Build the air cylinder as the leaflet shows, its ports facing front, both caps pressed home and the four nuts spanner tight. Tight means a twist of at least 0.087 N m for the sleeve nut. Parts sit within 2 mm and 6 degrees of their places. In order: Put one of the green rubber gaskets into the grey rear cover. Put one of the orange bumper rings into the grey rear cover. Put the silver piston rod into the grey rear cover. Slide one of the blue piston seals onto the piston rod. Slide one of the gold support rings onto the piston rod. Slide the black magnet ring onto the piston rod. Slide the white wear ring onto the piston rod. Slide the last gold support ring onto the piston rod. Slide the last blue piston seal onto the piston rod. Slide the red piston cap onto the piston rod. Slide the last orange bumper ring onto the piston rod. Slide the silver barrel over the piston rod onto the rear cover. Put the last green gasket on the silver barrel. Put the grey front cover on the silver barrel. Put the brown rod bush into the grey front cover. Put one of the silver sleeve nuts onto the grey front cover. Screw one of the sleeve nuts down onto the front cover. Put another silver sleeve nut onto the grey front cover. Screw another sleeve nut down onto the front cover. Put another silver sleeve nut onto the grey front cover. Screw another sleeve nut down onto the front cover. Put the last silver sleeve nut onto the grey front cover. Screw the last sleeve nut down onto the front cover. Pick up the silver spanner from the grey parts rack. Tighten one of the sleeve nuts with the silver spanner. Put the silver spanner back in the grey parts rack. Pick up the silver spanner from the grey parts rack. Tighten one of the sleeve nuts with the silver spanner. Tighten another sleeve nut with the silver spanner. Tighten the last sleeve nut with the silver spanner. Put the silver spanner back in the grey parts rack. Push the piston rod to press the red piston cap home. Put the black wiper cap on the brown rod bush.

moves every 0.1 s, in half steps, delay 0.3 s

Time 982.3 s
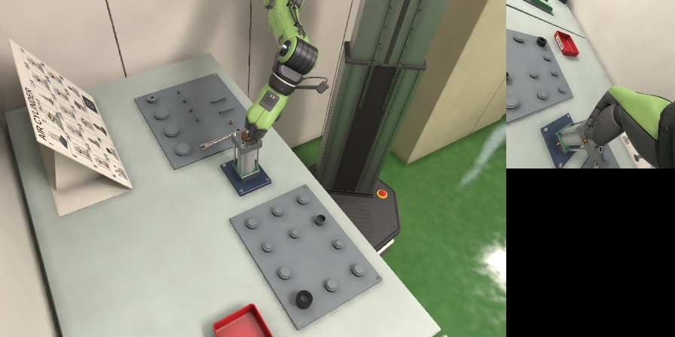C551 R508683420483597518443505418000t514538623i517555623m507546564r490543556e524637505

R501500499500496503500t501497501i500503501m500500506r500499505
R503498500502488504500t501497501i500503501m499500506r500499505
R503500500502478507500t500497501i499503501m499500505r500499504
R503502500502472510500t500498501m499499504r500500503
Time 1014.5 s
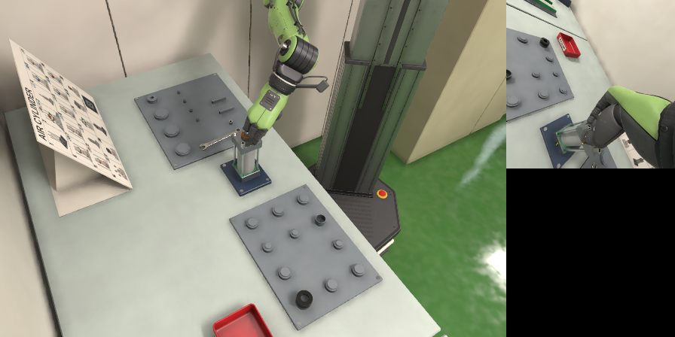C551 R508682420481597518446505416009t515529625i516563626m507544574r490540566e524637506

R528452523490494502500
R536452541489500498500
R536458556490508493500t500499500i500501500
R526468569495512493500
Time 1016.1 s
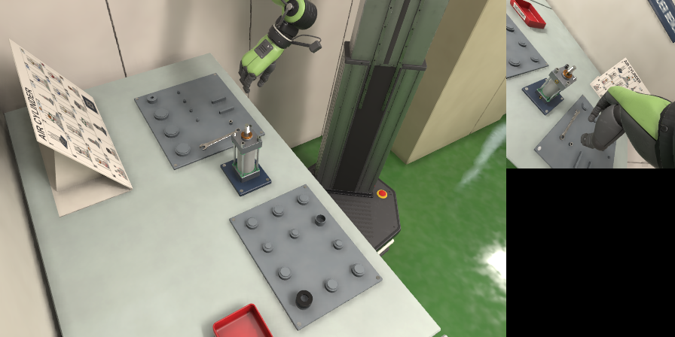C551 R502677461487597522418502443015t515525624i515568626m506544574r490540566e499601527

R454544531499518501500t500498500i500501500
R465534525499514501500t500499500
R477522517499510501500
R488510508
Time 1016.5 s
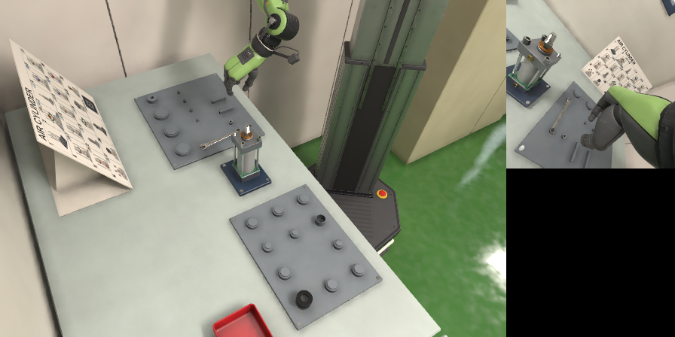C551 R492687469489597523411501455017t515525624i515569626m506544574r490540566e500601529

hold
hold
R500498500500500500500
hold
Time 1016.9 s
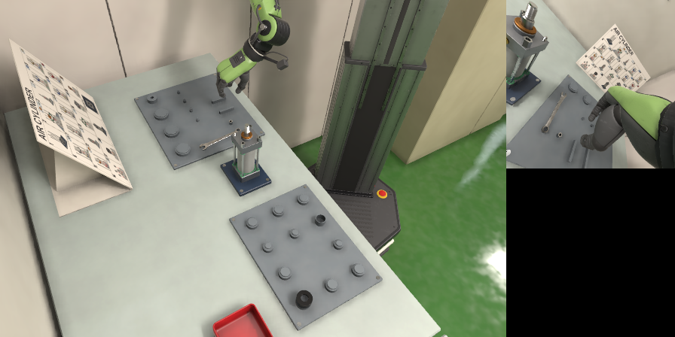C551 R488690471490597523409500459017t515524624i515569626m506544574r490540566e500601530

hold
R501502499
R501510499e500510500
R500524500e499522499
R501540501e500538500
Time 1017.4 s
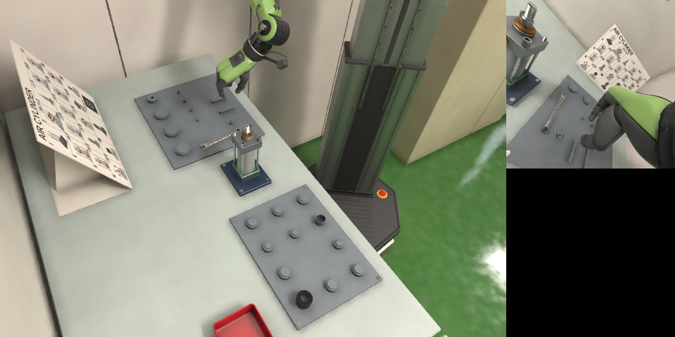C551 R488690471490597523409500459017t515524624i515569626m506544574r490540566e500601530

R501552501e506552503
R500556500e507558504
R500554500e506554503
R501550501e503548503
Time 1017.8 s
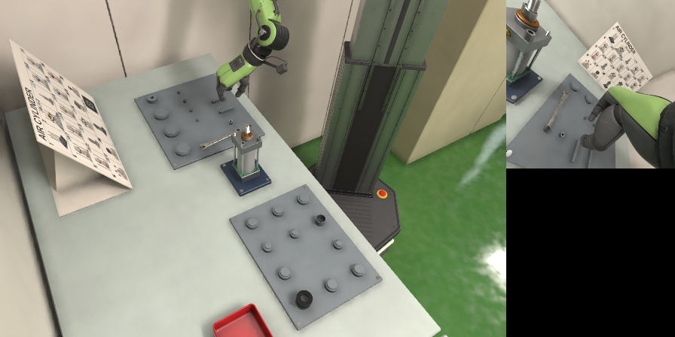C551 R488695471490597523409500459017t515524624i515569626m506544574r490540566e500606530

R503546500e500544500
R503536500e491534498
R500520500e490518496
hold
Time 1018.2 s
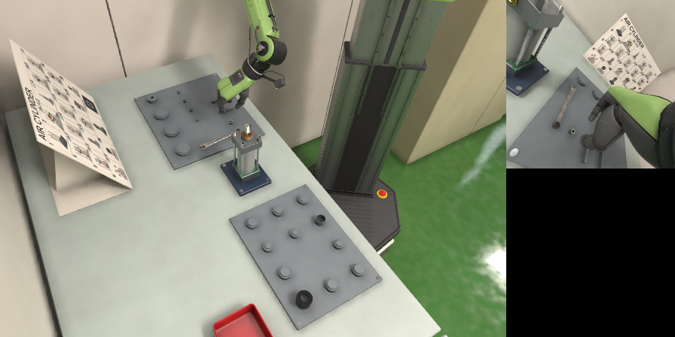C551 R488706471490597524409501460017t515524624i515569626m506544574r490540566e501617530

hold
hold
hold
hold
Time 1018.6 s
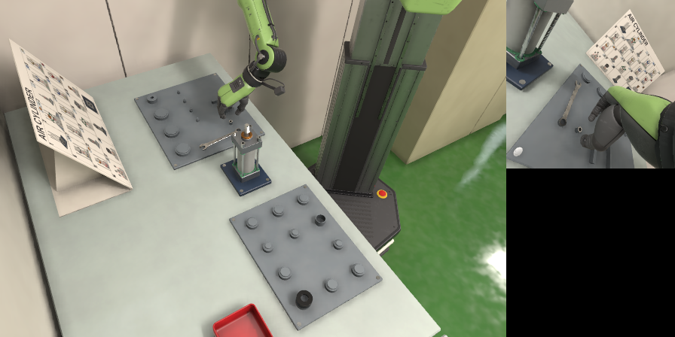C551 R488711471490597523409500459017t515524624i515569626m506544574r490540566e500622530

R500506500500504500500
R501510501499510499500t500501500i500499500
R501514501497514500500
R500516500500514500500i500497500
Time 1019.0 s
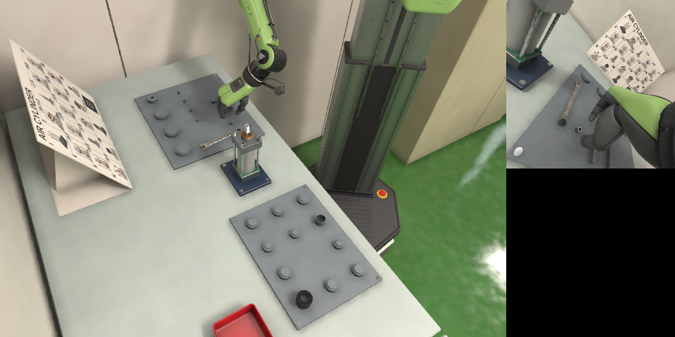C551 R488711471490597523409500459017t515524624i515569626m506544574r490540566e500622530

R500518497500514500500t500502500i500499500
R500516497500514500500t500501500i500498500
R500514500500514500500t500502500
R500514500500512500500t500501500
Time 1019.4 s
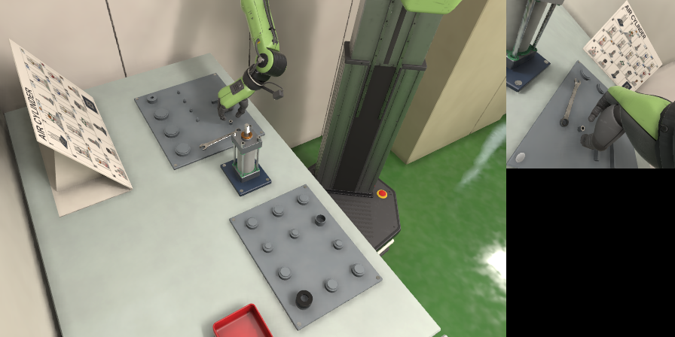C551 R489714471492597524405500468016t515525624i515567626m506544574r490540566e505630531

R500512500500510500500
R500510500500508500500
R499506501500506500500i500501500
hold
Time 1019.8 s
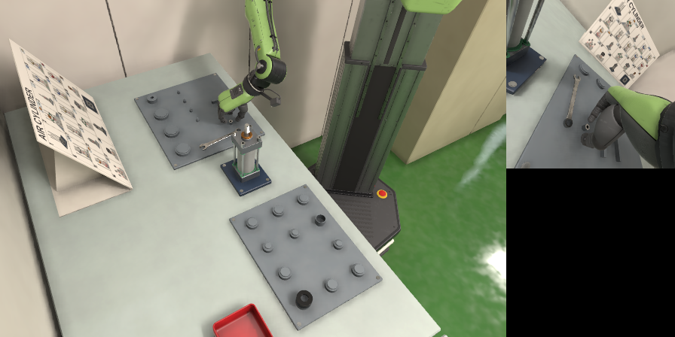C551 R489717471494597524403500477013t515527624i515566626m506544574r490540566e508634530

hold
Rt500505500i501494500
hold
Rt500505500i501493500
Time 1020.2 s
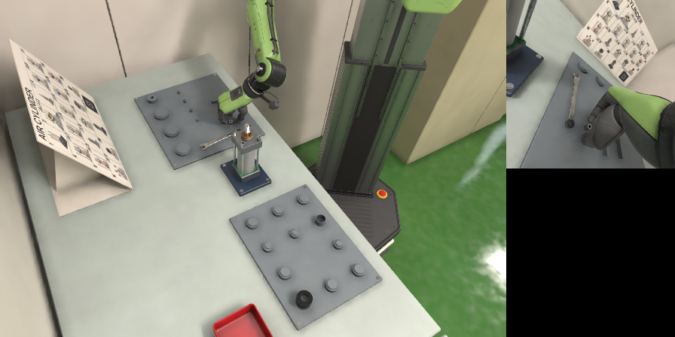C551 R489718471495597524402500481013t515527624i515566626m506544574r490540566e510636530

Rt500505500i501492499
Rt500505500i501492499
Rt500505500i501492500
Rt500505500i501494500
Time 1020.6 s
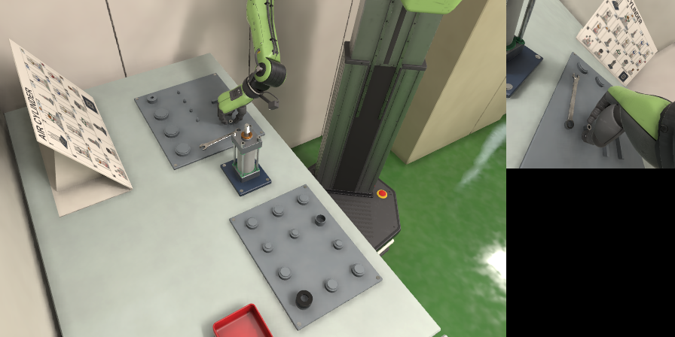C551 R488718471495597524402500481006t515532624i515563626m506544574r490540566e509636530

R501500501t500503499i501496498
R501488501t501507497i502492496m500500498r500500498e503488500
R500470500t501508497m500500497r500500497e503470500
R501452499t501505498i501495498m500500497r500500497e500454500
